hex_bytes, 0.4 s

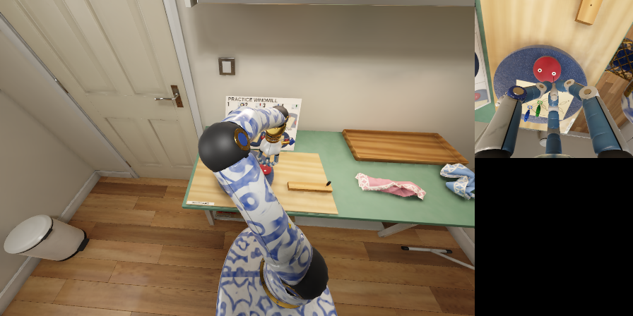R 138 588 464, 0 100 0, -34 0 -94, 9, tips 0 -12 146, 11 6 147, -11 5 146. Base. Head 0 50. Camera 1540, 0 77 64, 100 0 0

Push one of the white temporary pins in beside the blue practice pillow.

80C805871800800800FFF800800800800800800800800800800800800800800
